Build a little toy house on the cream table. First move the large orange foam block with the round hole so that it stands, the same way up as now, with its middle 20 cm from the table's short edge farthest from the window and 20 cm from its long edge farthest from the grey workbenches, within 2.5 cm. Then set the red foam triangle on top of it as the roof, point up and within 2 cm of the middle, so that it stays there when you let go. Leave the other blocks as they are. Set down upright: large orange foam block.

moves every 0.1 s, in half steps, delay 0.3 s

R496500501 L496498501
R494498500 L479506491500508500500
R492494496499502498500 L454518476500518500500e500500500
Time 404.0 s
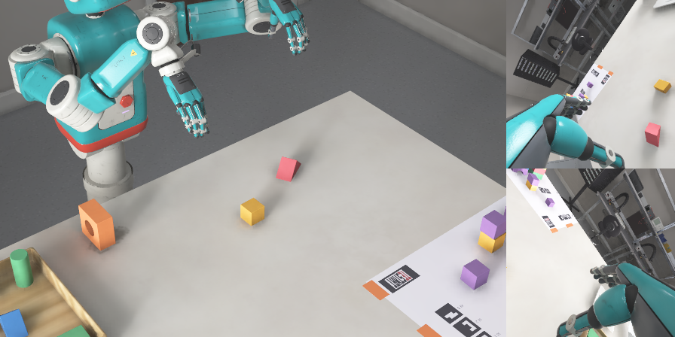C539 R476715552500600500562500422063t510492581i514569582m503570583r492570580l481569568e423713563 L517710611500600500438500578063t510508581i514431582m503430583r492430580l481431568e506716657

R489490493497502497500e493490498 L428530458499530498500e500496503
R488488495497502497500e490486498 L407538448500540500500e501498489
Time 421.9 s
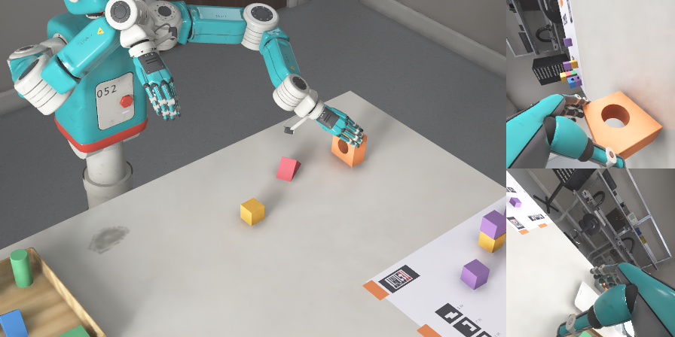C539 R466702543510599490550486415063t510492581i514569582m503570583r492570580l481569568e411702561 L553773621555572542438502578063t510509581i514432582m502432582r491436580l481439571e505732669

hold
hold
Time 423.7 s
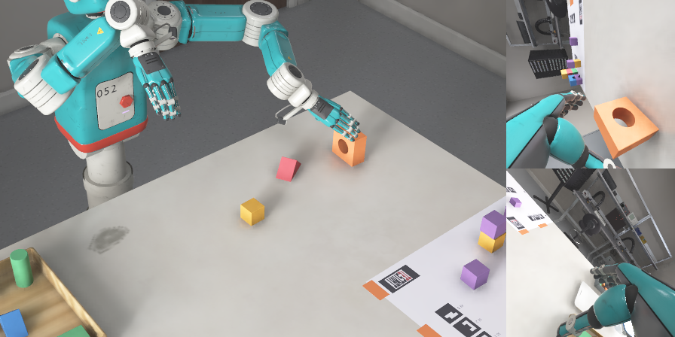C539 R466702543510599490550486415063t510492581i514569582m503570583r492570580l481569568e411702561 L545767618540583538429502571063t510518576i514420576m502420577r492420574l481423561e505730670

L442510484462468529500
L445510484461470525500
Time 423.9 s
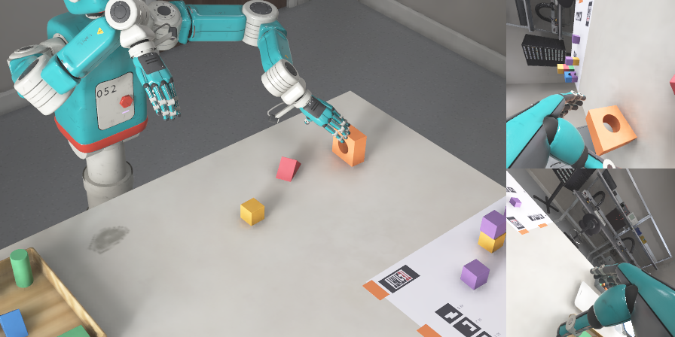C539 R466702543510599490550487415063t510492581i514569582m503570583r492570580l481569568e411702561 L539768616525592530421501562063t510518576i514420576m502420577r492420574l481423561e505730669

L447512487464472520500
L454518489475480513500
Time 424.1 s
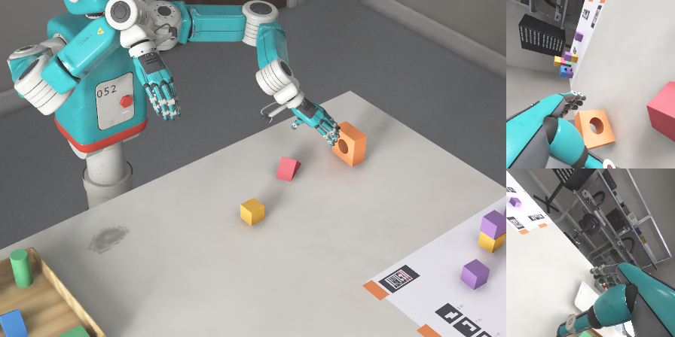C539 R466702543510599490550487415063t510492581i514569582m503570583r492570580l481569568e411702561 L532769614512597519414500552063t510518575i514420576m502420577r492420574l481423561e504730670

L465522490485490507500
L479514494493496504500
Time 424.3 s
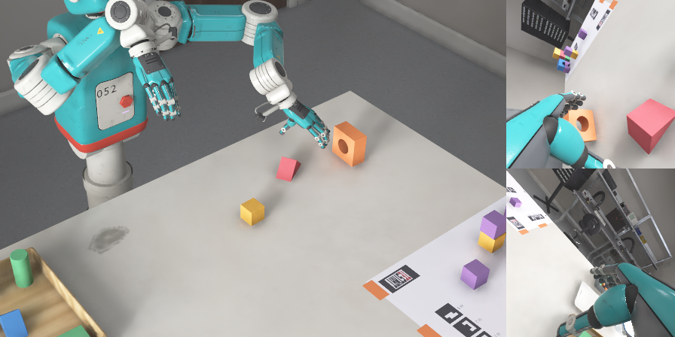C539 R466702543510599490550486415063t510492581i514569582m503570583r492570580l481569568e411702561 L527770612503600507409500542063t510518575i514420576m502420577r492420574l481423561e504731671

hold
L496500501
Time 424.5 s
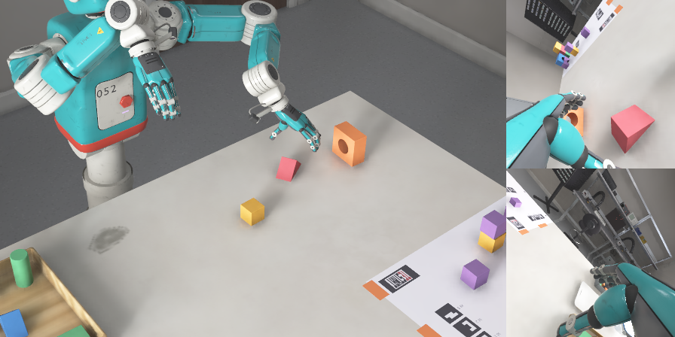C539 R466702543510599490550486415063t510492581i514569582m503570583r492570580l481569568e411702561 L523773610500600501408500539063t510518575i514420576m502420577r492420574l481423561e504732671

hold
L498502501t500498502i500505504m500506504r500506504l500506504
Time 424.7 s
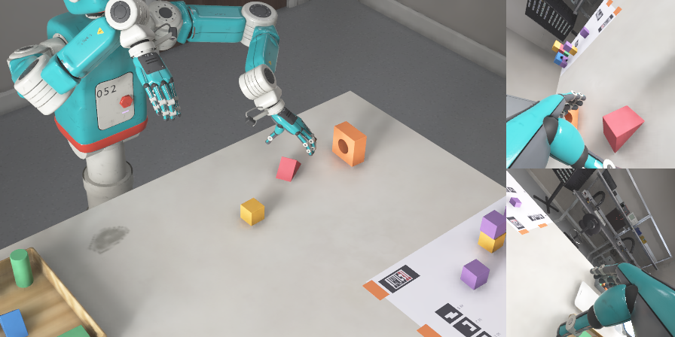C539 R466702543510599490550487415063t510492581i514569582m503570583r492570580l481569568e411702561 L522774610500600500407500538063t510518575i514420576m502420577r492420574l481423561e504732671

L498520501t500489506i500511507m500512506r500512506l500510508
L498538501i500512506m500512505r500512505
L498542501t500491504m500506502r500505503l500504503
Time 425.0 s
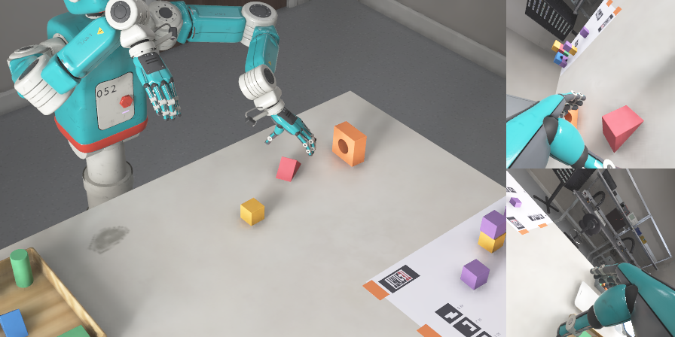C539 R466702543510599490550486415063t510492581i514569582m503570583r492570580l481569568e411702561 L522774610500600500407500538063t510518576i514420576m502420577r492420574l481423561e504732671

L498538501500498500500t500495502m500503501r500503501l500502501
L497528503t500493502i500502501l500501501
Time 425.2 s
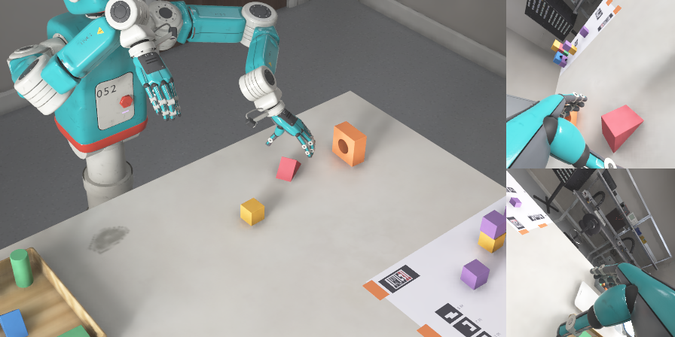C539 R466702543510599490550486415063t510492581i514569582m503570583r492570580l481569568e411702561 L523777610500600500407500538063t510512579i514427580m502428582r492428579l481430566e504734671

L496516501t500499500i500501500
L497506500t500495501i500505501m500503500
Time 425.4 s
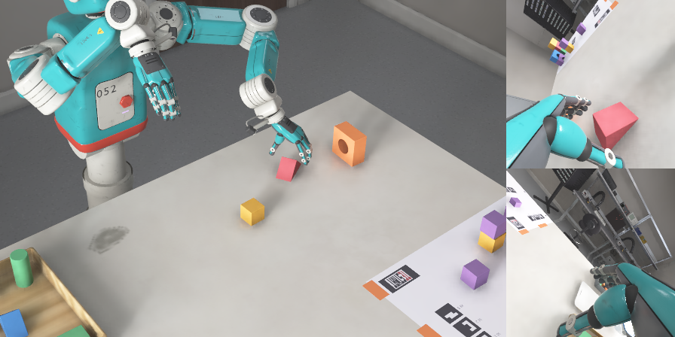C539 R466702543510599490550486415063t510492581i514569582m503570583r492570580l481569568e411702561 L523781610499600500407499538063t510507581i514432582m502432583r492431580l481432568e504735670

Lt500502500i500501500m500501500
hold
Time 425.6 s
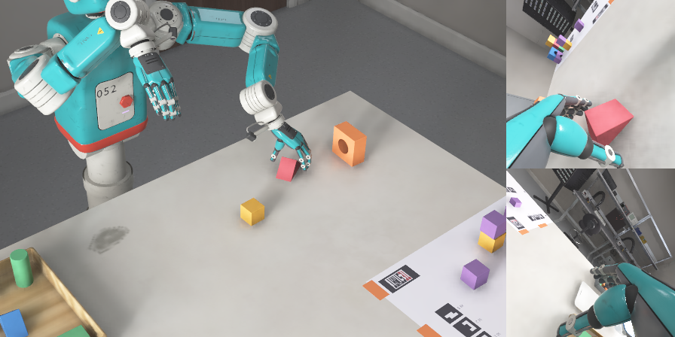C539 R466702543510599490550486415063t510492581i514569582m503570583r492570580l481569568e411702561 L523784610499600500407499537061t510504582i514433583m502433583r492432580l481433568e504736670

Lm500499500
hold
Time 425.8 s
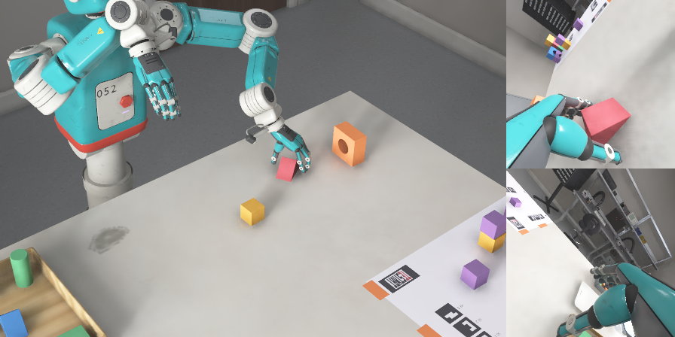C539 R466702543510599490550486415063t510492581i514569582m503570583r492570580l481569568e411702561 L523785610499600500407499537057t510503583i514437584m502434583r492433580l481433569e504736670

hold
Lt500489500i500508499m500511500r500511500l501509503
